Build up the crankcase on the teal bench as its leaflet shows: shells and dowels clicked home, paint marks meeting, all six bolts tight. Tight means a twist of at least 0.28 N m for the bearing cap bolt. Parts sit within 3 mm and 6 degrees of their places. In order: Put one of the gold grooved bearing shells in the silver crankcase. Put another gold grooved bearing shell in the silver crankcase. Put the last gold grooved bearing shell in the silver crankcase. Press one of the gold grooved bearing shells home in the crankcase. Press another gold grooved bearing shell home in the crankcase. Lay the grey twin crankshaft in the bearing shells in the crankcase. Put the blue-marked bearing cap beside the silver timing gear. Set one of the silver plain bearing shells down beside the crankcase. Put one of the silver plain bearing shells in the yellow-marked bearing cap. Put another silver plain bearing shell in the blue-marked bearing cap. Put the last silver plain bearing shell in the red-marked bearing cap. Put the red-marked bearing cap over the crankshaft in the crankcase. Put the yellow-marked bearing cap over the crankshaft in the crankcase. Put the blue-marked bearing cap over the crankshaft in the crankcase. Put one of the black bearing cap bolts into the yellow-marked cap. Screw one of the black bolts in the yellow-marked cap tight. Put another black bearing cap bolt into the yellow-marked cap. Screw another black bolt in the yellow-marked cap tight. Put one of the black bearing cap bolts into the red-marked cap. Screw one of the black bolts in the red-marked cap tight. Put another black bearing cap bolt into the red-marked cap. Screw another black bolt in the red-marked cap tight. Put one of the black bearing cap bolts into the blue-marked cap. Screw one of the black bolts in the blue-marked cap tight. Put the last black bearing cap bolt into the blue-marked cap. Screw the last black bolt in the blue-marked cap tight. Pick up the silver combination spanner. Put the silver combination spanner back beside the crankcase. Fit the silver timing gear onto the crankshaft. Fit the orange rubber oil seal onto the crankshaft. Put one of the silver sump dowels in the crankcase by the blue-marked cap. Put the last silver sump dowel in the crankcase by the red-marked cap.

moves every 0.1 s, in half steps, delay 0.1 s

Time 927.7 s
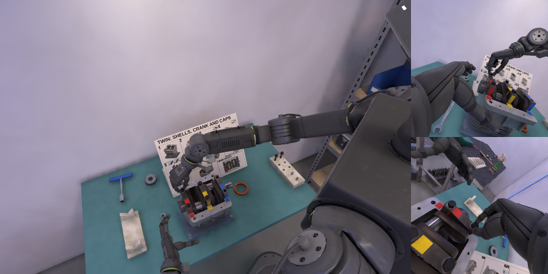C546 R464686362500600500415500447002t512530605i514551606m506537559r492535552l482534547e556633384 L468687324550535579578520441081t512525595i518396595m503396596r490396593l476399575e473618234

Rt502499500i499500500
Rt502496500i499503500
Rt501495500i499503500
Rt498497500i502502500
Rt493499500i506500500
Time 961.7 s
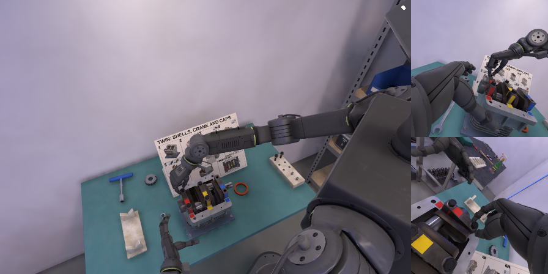C546 R464687362500600500415500447001t504530604i524550606m506537559r492535552l482534547e556633384 L468687324550535579578520441081t512525595i518396595m503396596r490396593l476399575e473618234

Rt508507499
Ri496491497
Rt508506498i496491497
Ri496491497
Rt508507497i495491496
Rt508508497
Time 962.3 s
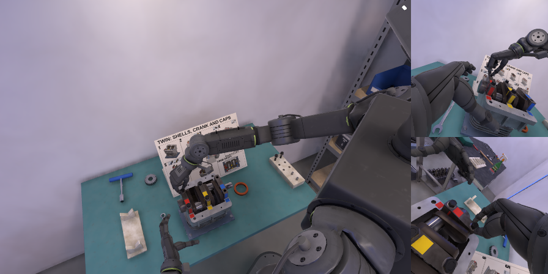C546 R464687362500600500415500447000t508532604i520549606m506537559r492535552l482534547e556633384 L468687324550535579578520441081t512525595i518396595m503396596r490396593l476399575e473618234

Rt509508497i496490496
hold
Rt509509497
Rt506498500i498499499
Rt505495501i499503500
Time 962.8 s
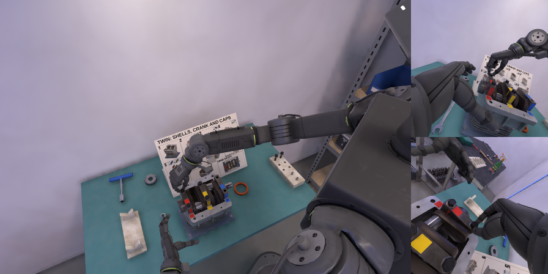C546 R464688363500600500415500447000t511531604i514551606m506537559r492535552l482534547e556633384 L468687324550535579578519441081t512525595i518396595m503396596r490396593l476399575e473618234

Rt503493501i499504500
Rt500495500i501503500
Rt494498500i505501500
Rt489502500i509498500
Rt489505500i510495500
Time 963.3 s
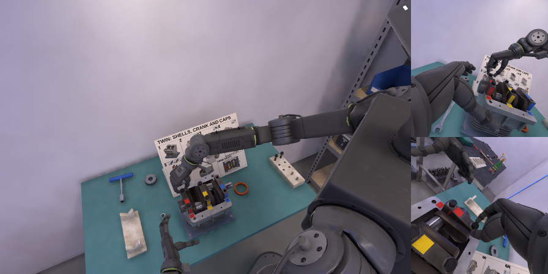C546 R464687362500600500415500447009t511524605i516555606m506537559r492535552l482534547e556634384 L468687324550535579578520441081t512525595i518396595m503396596r490396593l476399575e473618234

Rt494506499i505494499
Rt502508499i500492498
Rt507510498i496490497
Rt508510498i495488497
Rt507506499i495491497
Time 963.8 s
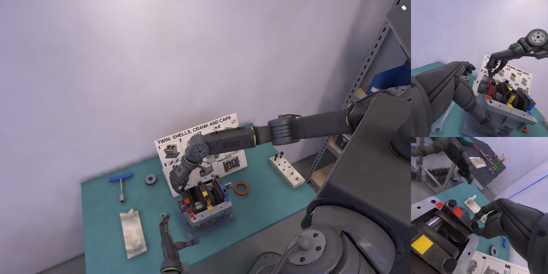C546 R464687362500600500415500447000t506532604i523549605m506537559r492535552l482534547e556634384 L468687324550535579578520441081t512525595i518396595m503396596r490396593l476399575e473618234

Rt508506499
hold
Rt508507498i496491497
Rt508508497
Rt508508497i496490496
Ri497489496
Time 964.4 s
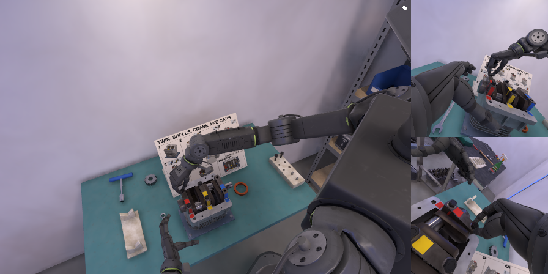C546 R464687362500600500415500447000t508531604i518551606m506537559r492535552l482534547e556633384 L468687324550535579578520441081t512525595i518396595m503396596r490396593l476399575e473618234

Rt508509497
hold
Rt505505498i500492497
Rt504498500i500500499
Rt504493501i499505500
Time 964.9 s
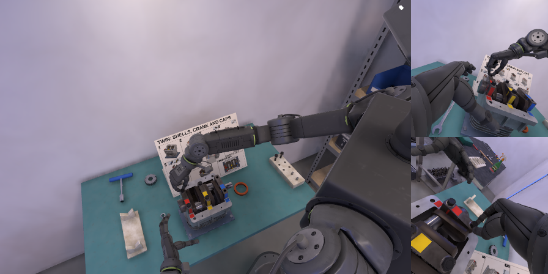C546 R464688363500600500415500447000t512531604i513550606m506537559r492535552l482534547e556633384 L468687325551535579578519441081t512525595i518396595m503396596r490396593l476399575e472618234

hold
Rt501496500
hold
hold
hold
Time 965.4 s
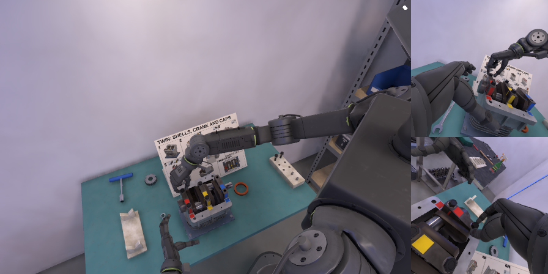C546 R464687362500600500415500447009t515525604i513555606m506537559r492535552l482534547e556634384 L468687324550535579578520441081t512525595i518396595m503396596r490396593l476399575e473618234

Rt499500500m500500501r500500501l500500501
Rt498499500m500499503r500500502
Rm500499503l500500501
Rt499498500i500502499r500499503l500498502
R504500500t499498500
Ri500501500
hold
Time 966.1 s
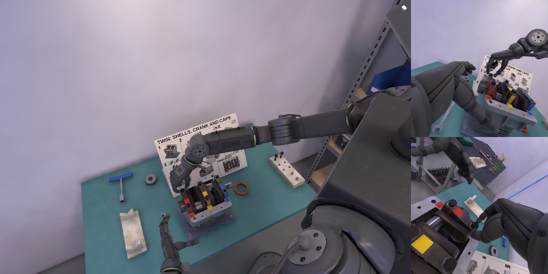C546 R464688362500600500415500447011t513523604i513556605m506536562r492534556l482533550e556634384 L468687324550535579578520441081t512525595i518396595m503396596r490396593l476399575e473618234

R502500500
hold
R502500500
R502500500
hold
R504500500
R504500500
R504502500
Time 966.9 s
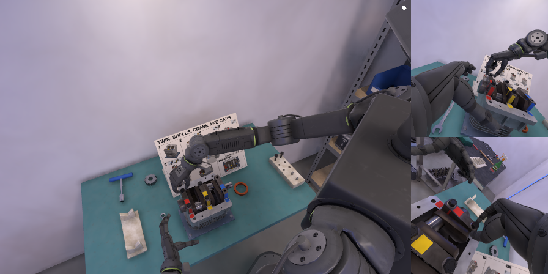C546 R464688362500600500415500447012t512522604i513557605m506536562r492534556l482532550e556634383 L468687324550535579578520441081t512525595i518396595m503396596r490396593l476399575e473618234

hold
hold
R504500500
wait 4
R504496500
R502494500
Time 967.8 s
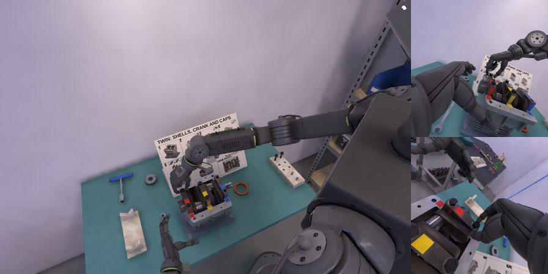C546 R464689362500600500415500447012t512522604i513557605m506536562r492534556l482532550e556634383 L468687324550535579578520441081t512525595i518396595m503396596r490396593l476399575e473618234

R502492500
R502492500
hold
R504494500
R504496500
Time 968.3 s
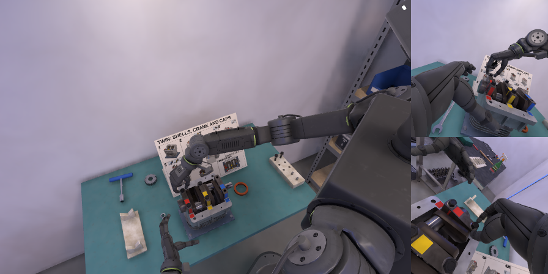C546 R464688362500600500415500447012t512522604i513557605m506536562r492534556l482532550e556634384 L468687324550535579578520441081t512525595i518396595m503396596r490396593l476399575e473618234

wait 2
Rt500503500i500497500
Rt500505500i500495500
Ri500494500
Rt500504500i501494500
Rt500504500i500499500
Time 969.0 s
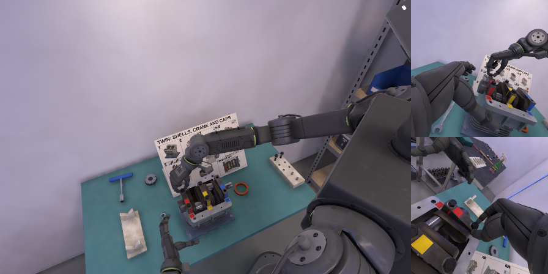C546 R464688362500600500415500447006t513526604i513553606m506536562r492534556l482532550e556634384 L468687324550535579578520441081t512525595i518396595m503396596r490396593l476399575e473618234

Rt500504500
Rt501502499i501494498
Rt501507498i502488497m500500499r500500498l501501499
Rt502511496i503484495m500500497l501500498
Rt502512496i503484495r500500497l501500498
Rt501512496m500500497l500500498
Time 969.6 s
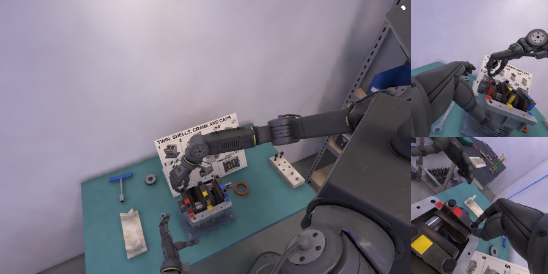C546 R464688362500600500415500447002t513529604i513550606m506537561r492534554l482533549e556633384 L468687324550535579578520441081t512525595i518396595m503396596r490396593l476399575e473618234

Ri502485494m500500497r500500498l500500498
R506498500r500500498l500500498
R504498500m500500497r500500498
Rr500500498l500501498
hold
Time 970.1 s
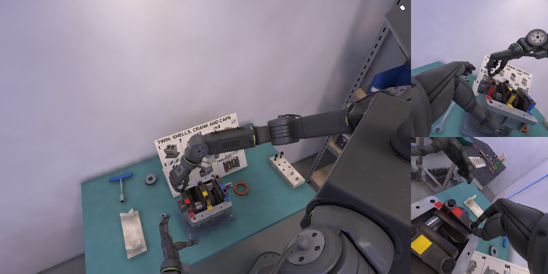C546 R464688362500600500415500447001t511530604i513549605m506537556r492534551l482533546e556633384 L468687324550535579578520441081t512525595i518396595m503396596r490396593l476399575e473618234

Rm500500498r500500498l500501498
hold
hold
R504498500m500501499r499501499l500501499
hold
hold
hold
Rr500501499
R504498498
hold
hold
R504498500
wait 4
R504498498500506500500
R504498500500518500500
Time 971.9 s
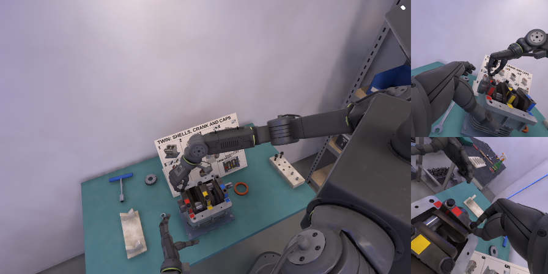C546 R464688363500600500415500447000t511530604i514548605m506538553r491535547l482535543e556633383 L468687324550535579578520441081t512525595i518396595m503396596r490396593l476399575e473618234

R504498500500530500500
R504498500500538500500
R504498498500540500500
R504498498500540500500
R502498498500540500500
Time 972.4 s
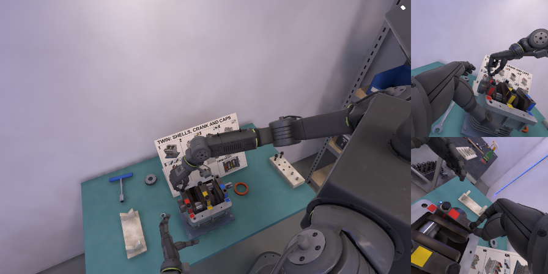C546 R463688363500600500407500464000t510530604i514547605m506538553r491535547l482535543e558635383 L468687324550535579578520441081t512525595i518396595m503396596r490396593l476399575e473618234

R502498500500542502500
R504498500500542502500t505511496i502489496r500501500
R504498498500542502500
R504498498500540500500
R502498498500540500500
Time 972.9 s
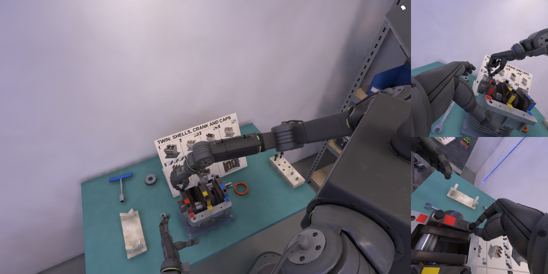C546 R463688363500600500400500493000t510532603i514545605m506538553r492536547l482535543e560639381 L468687324550535579578520441081t512525595i518396595m503396596r490396593l476399575e473618234

R502498496500540500500
R502496496502542500500
R502496498502542502500
R502496498500542502500
R504498498500540502500
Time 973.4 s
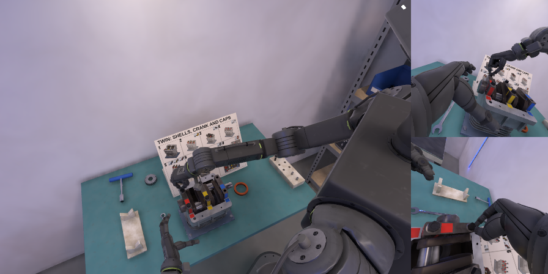C546 R463688364501600500402501519000t510533602i515542604m506538553r492536547l482535543e560642376 L468687324550536579578520441081t512525595i518396595m503396596r490396593l476399575e473618234

R504498498500540500500t504508498i501492497
R502498498500534500500
hold
Rt504508497i501492496
Rt503498502i498506502m499499510r500498508l500498507
